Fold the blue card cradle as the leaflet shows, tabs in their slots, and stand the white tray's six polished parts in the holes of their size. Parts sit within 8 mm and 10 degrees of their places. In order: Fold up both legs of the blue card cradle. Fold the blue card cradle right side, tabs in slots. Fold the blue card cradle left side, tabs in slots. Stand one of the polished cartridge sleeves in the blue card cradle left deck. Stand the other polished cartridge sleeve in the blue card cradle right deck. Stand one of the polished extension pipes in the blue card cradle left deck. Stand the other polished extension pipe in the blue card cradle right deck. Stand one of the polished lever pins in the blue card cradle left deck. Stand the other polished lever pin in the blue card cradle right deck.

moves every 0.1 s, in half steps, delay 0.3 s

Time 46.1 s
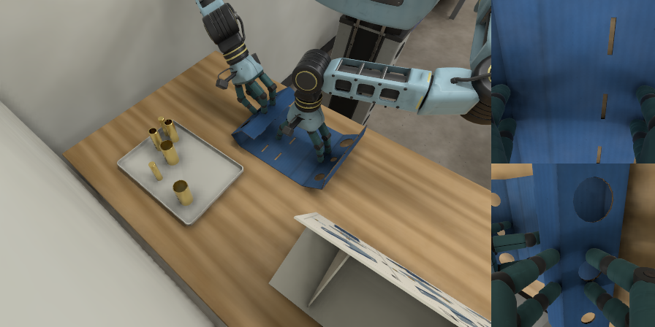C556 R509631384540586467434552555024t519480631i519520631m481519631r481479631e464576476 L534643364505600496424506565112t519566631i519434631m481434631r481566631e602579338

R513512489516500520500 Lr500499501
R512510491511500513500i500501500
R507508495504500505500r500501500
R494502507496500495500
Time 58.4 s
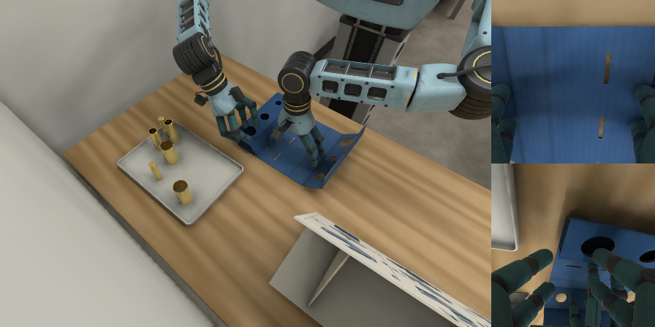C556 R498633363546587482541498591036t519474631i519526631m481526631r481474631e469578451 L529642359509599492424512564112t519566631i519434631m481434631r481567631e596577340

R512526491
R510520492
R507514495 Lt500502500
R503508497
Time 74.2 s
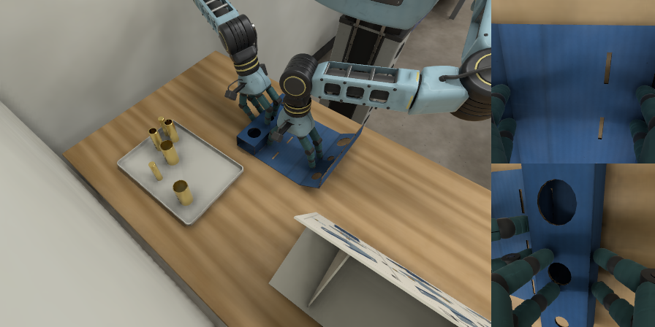C556 R510637382527594478427535559036t519474631i519527631m481526631r481479630e467583467 L528643359505600495423507564112t519566631i519434631m481434631r481566631e597578339

Lt500501499r500496502
R502502499503500503500r500502500 L504506499498500494500r500497502
R504506499508500510500m500500499 L504514499495500491500r500498501
R505508496511500513500 L504518499494500489500t500502500r500498501
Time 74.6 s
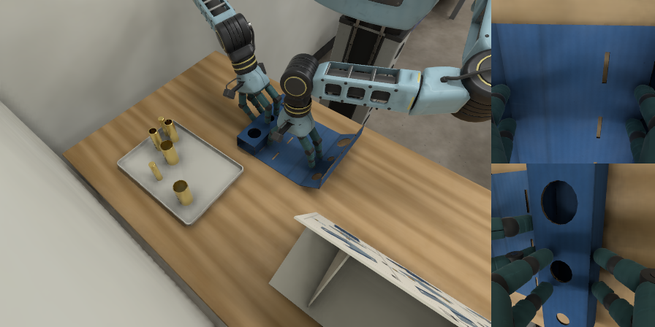C556 R510636382531592474429540558036t519474631i519527632m481526632r481472631e467583469 L527643359505600496423506564112t519565631i519434631m481434631r481562632e598578339

R503508497512500515500 Lr500498501
R501508497509500514500 Lr500498501
R502508499i500499499
R500508500504500505500 L503518501
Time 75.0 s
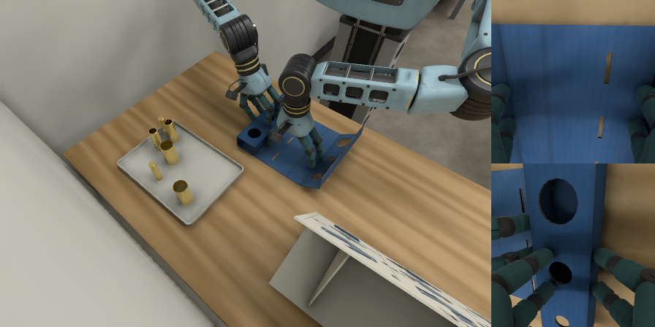C556 R510637382526594478427534559036t519474631i519527632m481526631r481473631e467583466 L528642359507600495424508564112t519567631i519434631m481434631r481564632e597578339

R500510500r500501500 Lr500498501
Lt499499500
Rt500501500r500502500
Lr500499501
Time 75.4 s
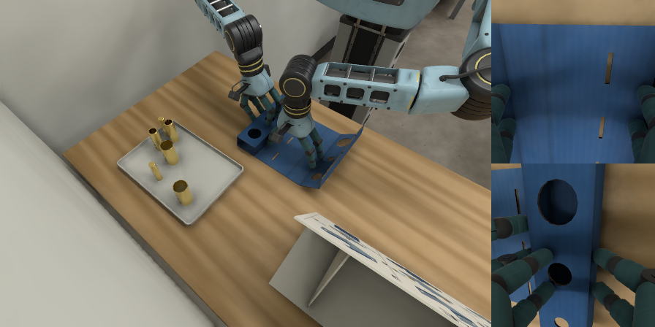C556 R510637382522596481426529560037t519473631i519526631m481526631r481473631e467582463 L528643359506600496423507564112t519567631i519434631m481434631r481565632e597578339

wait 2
Rt500501500r500502500 L506490504497500497500
R500508500503500503500r500503500 L512462504500500500500t500498501r500499500
R502496499507500508500 L518428504501500504500r500499500
R504480499514500516500t500502500 L527404498505500507500r500501499
R506468498518502521500 L544392492508500510500t500501500
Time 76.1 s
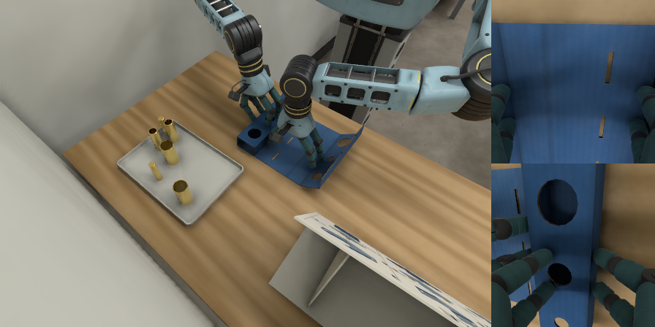C556 R510637382522596481426529560037t519473631i519526631m481526631r481473631e467582463 L528642359506600497423507564112t518567631i519434631m481434631r481565632e597578339

R506458498517502522500r500501500 L561394482511500513500
R508458499517502522500t500499500r500499500 L584420462515500518500
R507462502515500518500t500499500 L598452447522500524500r500501500
R506474500511500513500 L596488441532500535500
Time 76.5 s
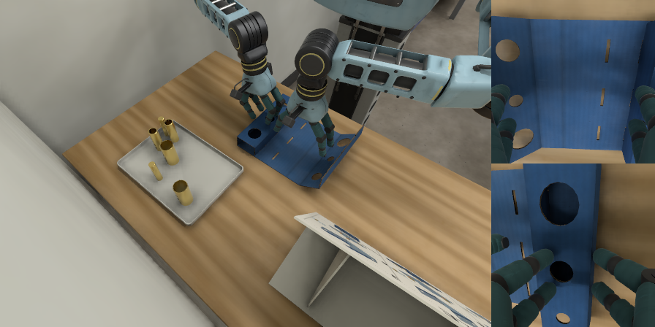C556 R510634382514598488424518562035t518475631i519526631m481526631r481475631e468581459 L533627358501600500423501564112t518566631i519434631m481434631r481565631e604573335

L581510447541500547500
L556524462548500555500
L536530476549500559500
L522534483550500560500
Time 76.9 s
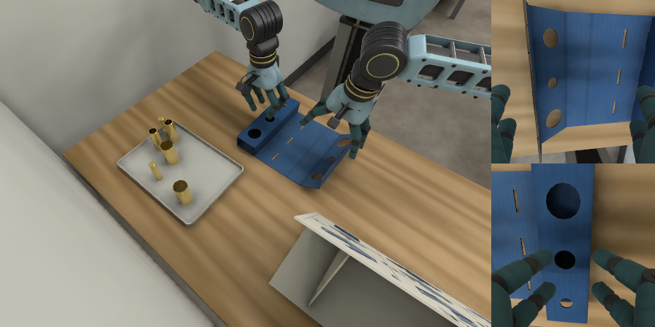C556 R511628382504600495423506563036t518474631i519526631m481526631r481474631e469578451 L548619350484598514425479563112t518566631i519434631m481434631r481566631e628569333

L516534486547498557500
R499500503 L512524487532496541500
L508512493517496523500
hold
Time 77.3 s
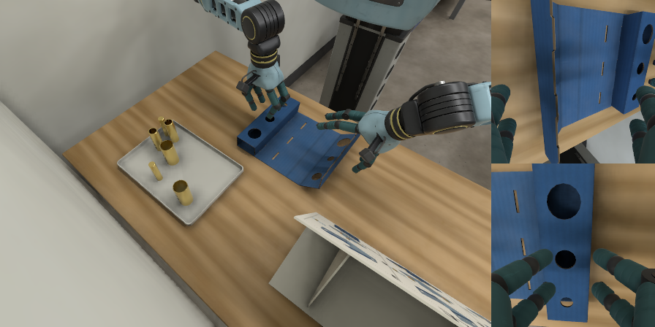C556 R511628382504600496423506564036t518474631i519526631m481526631r481474631e469577450 L554624347454579540440439551112t518566631i519434631m481434631r481566631e652570340

L499500503
hold
hold
hold
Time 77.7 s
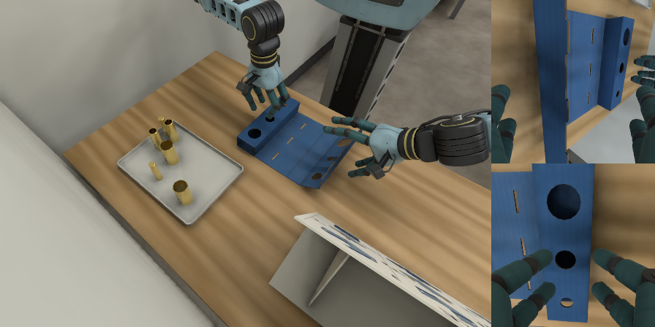C556 R511628382504600496423506563036t518474631i519526631m481526631r481474631e469577450 L555626345443567547449426543112t518566631i519434631m481434631r481566631e657571343

hold
R501500504
R502500506
hold
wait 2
